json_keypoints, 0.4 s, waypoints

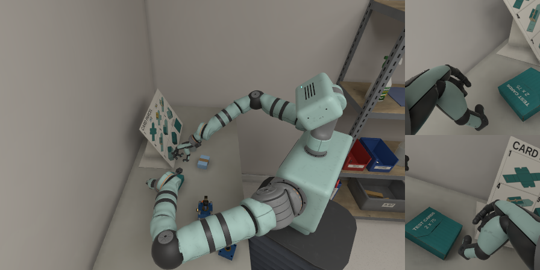R 563 60 111, -13 41 -90, 96 29 0, 16, tips 14 20 91, 14 60 91, 6 37 63. L 518 252 118, 11 -36 -93, -96 -29 0, 26, tips 13 -13 91, 13 -66 92, 5 -37 62. Base. Camera -22 689 958, 46 -64 -62, -80 -60 3
{"right": {"points": [578.1, 11.2, 219.9, 545.9, 54.8, 111.4, 580.0, 65.2, 111.3], "thumb": [13.9, 19.9, 90.7], "index": [13.9, 59.5, 91.4], "middle": [5.5, 36.6, 62.8]}, "left": {"points": [504.8, 294.4, 229.0, 496.3, 245.0, 117.6, 540.1, 258.5, 117.7], "thumb": [13.0, -13.1, 91.3], "index": [13.1, -66.4, 92.2], "middle": [5.2, -36.7, 62.3]}, "base": [0.0, 0.0, 0.000]}

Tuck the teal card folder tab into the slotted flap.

{"right": {"points": [559.9, -0.1, 242.8, 519.1, 40.9, 134.4, 569.7, 56.3, 134.1], "thumb": [13.2, 8.4, 92.0], "index": [12.6, 70.6, 92.2], "middle": [5.5, 36.6, 62.9]}, "left": {"points": [501.6, 304.6, 252.2, 486.2, 253.2, 140.8, 543.6, 270.9, 140.9], "thumb": [12.5, -2.9, 97.6], "index": [13.1, -75.4, 98.2], "middle": [5.2, -36.8, 61.5]}, "base": [-0.2, 0.8, 0.000]}
